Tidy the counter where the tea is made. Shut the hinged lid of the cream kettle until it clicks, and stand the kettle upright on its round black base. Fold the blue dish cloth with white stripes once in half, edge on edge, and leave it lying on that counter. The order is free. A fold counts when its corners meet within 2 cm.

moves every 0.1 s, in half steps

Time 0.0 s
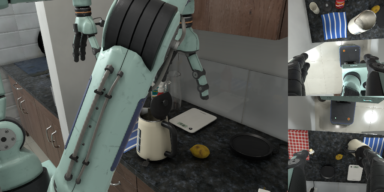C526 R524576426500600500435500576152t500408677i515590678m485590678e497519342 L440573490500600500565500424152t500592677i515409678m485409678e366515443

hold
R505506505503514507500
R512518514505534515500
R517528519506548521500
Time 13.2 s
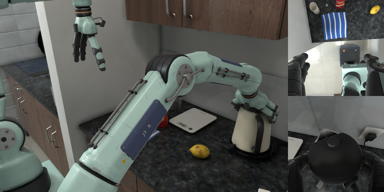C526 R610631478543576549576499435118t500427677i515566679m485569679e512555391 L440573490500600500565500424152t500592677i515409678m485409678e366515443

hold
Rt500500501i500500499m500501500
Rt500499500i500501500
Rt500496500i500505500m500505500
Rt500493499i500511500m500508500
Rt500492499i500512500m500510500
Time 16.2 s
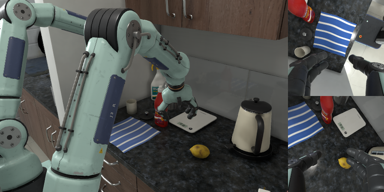C526 R527631476511591539598484510069t500448677i515539678m485540678e481526379 L452622525502600498454499411058t500547677i515466678m485466678e390525468

R399534531478466500500t500510500i500495500m500494500 L512556537502536498500t500489500
R409538535478466500500t500511500i500495500m500495500 L510556534500538498500t500499499
R416544538478466500500t500512500 L511560528500538498500t500493498i500506498m500506498
R426550542480468500500t500503499i500497499m500496499 L508562524502528498500t500497500i500501500m500501500
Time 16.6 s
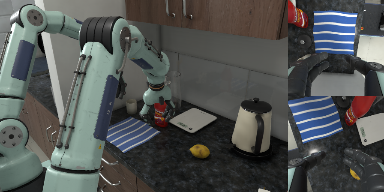C526 R506639482503597526592487537049t500461677i515533678m485533678e475533390 L455634532502600497432500427047t500538676i515469678m485469678e395532475

R433554545482470501500t500511497i500490498m500490498 L505566517t500495500
R442558551482472501500t500503500i500499500m500499500 L504570511t500498500i500501500m500501500
R450562554484472501500t500505500i500498500m500498500 L503574505500500498500t500498500i500499500m500499500
R454564555484472501500t500499501i500505501m500505501 L500576502
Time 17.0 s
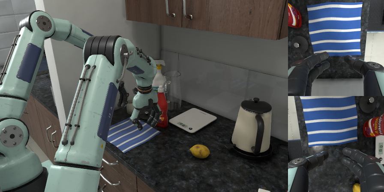C526 R494651493499599512582494557038t500468676i515528678m485528678e472547405 L456649535503600498428500431041t500534676i515470678m485470678e399537481

R454564555484472499500 L500574500
R462552544488478500500m500503500 L500558498
R482528523494488501500i500501500m500501500 L500530500
hold
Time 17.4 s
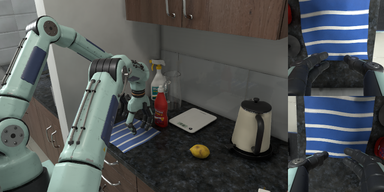C526 R486661501498600502572500569042t500467676i515532678m485531678e470564417 L456662535503600498428501431041t500533676i515469678m485469678e401542485

R500498498
hold
hold
hold
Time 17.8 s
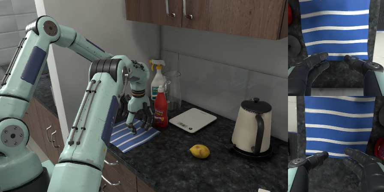C526 R486661501498600503572500569042t500467676i515531678m485531678e471564417 L456661535503600498428501431041t500533676i515469678m485469678e401542485

hold
R502500500
hold
hold
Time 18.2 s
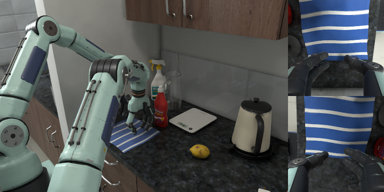C526 R487661501498600503572500569042t500467676i515531678m485531678e471564417 L456661535503600498428501431041t500533676i515469678m485469678e401541485

L500500500
hold
R500502500 L500502500
R500518500500500498500 L500520498
R500540498502500498500 L500540498
R500548498502500498500 L500548498502500498500
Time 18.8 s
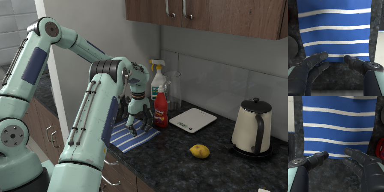C526 R486665501498600503572499569042t500467676i515531678m485531678e470565417 L456665535503600498428501431041t500533676i515469678m485469678e402543486

R502542498 L500542498
R500532498 L501532496
R500524498 L500522498
R500512500 L500512500
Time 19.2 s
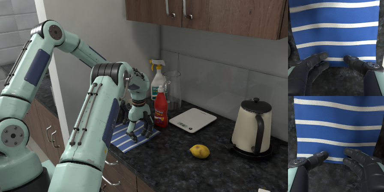C526 R487672501499600504572498569042t500467676i515531678m485531678e471567418 L456672534504600499428502431041t500533676i515469678m485469678e404546488

hold
hold
R500508500500500498500t500500501i500499500m500499500 Li500501500m500501500
Rt500504500i500495500m500495500 Lt500496500i500504500m500504500
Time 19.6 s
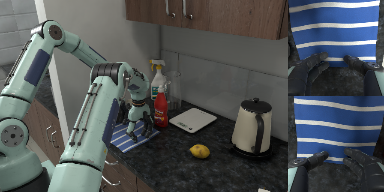C526 R487672501499600504572498569041t500468676i515531678m485531678e471568418 L456672534504600499428502431041t500533676i515469678m485469678e404546488

L500508500502500498500i500505500m500505500
R502510502502500498500t500504500i500495500m500495500 L502510500i500505500
Rt500503501i500495500m500495500 Lt500496501i500505500m500504500
Rt500505501i500495500m500495500 L502510500500500498500t500495501i500505500m500504500
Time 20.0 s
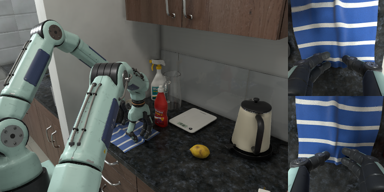C526 R486672501499600504572498569030t500472676i515525678m485525678e471567418 L456672534504600499428502431031t500528676i515476678m485474678e404546488

Rt500503501i500495500m500495500 Lt500497501i500505500m500504500
R502510502t500505500i500495500m500495500 L502510500t500502500i500505500m500504500
R502510502503500496500t500504500i500495500m500495500 L504510501503500496500i500505500m500504500
Rt500505500i500495500m500495500 Li500505500m500504500
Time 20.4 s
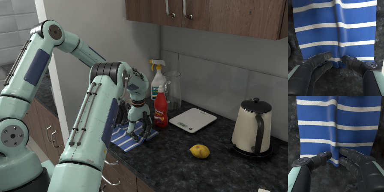C526 R486672501500600505572497569019t500478676i515519678m485519678e470567418 L456672534505600500428503431025t500528675i515481678m485479678e404546488

R500510502i500495500m500495500 Lt500502501i500505500m500504500
Rt500503501i500495500m500495500 L502508498t500503501i500505500m500504500
Rt500502501i500495500m500495500 Li500505500m500504500
Rt500502501i500495500m500495500 Li500505500m500504500
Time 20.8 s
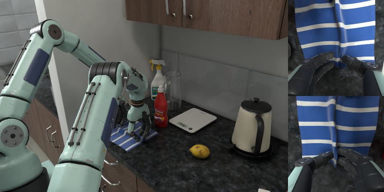C526 R486672501500600505572496569008t500483676i515513678m485513678e470567418 L456672534505600500428504431020t500528675i515487678m485484678e404545488

R502510500500500498500t500503501i500495500m500495500 Li500505500m500504500
Rt500503501i500495500m500495500 Li500505500m500504500
R502508498t500503501i500495500m500495500 Li500505500m500504500
Rt500503501i500495500m500495500 L502508498500500498500i500505500m500504500
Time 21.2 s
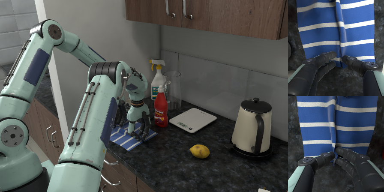C526 R486672501501600506572496569000t500487676i515507678m485507678e469566418 L456672534505600500428504431015t500528675i515493678m485488678e404545488

Rt500503501i500495500m500495500 Li500505500m500504500
Rt500503501m500496500 Lm500504501
Rt500501500i500497499m500498499 Lm500504501
Rt500506498i500494498m500494498 Lm500504500
